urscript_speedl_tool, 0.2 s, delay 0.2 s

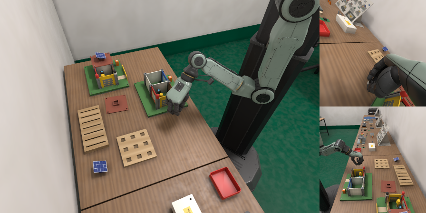R 95 792 666, -1 100 -1, -70 -1 -71, 8, tips 20 40 148, 31 66 150, 8 68 149, -13 50 71. Base. Camera 1675, 1 75 66, 100 -1 0

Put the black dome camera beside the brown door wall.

speedl(in_tool([-0.042, -0.034, -0.036, -0.02, -0.03, 0.13]), a=5)
rq_move(255)
set_thumb([0.000, 0.000, 0.000])
set_index([0.000, -0.005, 0.001])
set_middle([0.001, -0.005, 0.001])
set_ring([0.000, 0.000, 0.000])
set_base([0.000, 0.000, 0.00])
